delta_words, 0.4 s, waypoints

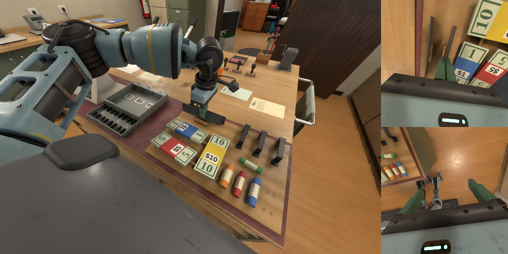R 350 143 -60, 0 100 0, 85 0 -52, 110. L 49 334 362, 1 100 1, -51 1 -86, 2. Base. Head 32 49. Camera 401, 0 75 66, 100 0 0

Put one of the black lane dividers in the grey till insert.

R right 0 L left 97 up 38 away 47 ccw 27 close 1 E499500
